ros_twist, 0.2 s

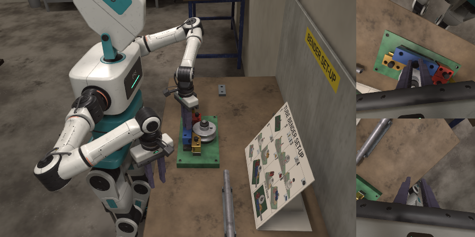R 331 -390 210, 0 0 -100, -71 -70 0, 30. L 351 24 124, -1 -2 -100, -66 75 -1, 18. Base. Camera 602 -1100 1038, -20 77 -60, 98 21 -6

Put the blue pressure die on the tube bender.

right_twist: {linear: {x: 0.000, y: 0.000, z: 0.000}, angular: {x: 0.00, y: 0.00, z: 0.00}}
right_gripper: {position: 0.030}
left_twist: {linear: {x: 0.002, y: 0.001, z: -0.061}, angular: {x: 0.00, y: 0.00, z: 0.00}}
left_gripper: {position: 0.000}
cmd_vel: {linear: {x: 0.000, y: 0.000}, angular: {z: 0.00}}
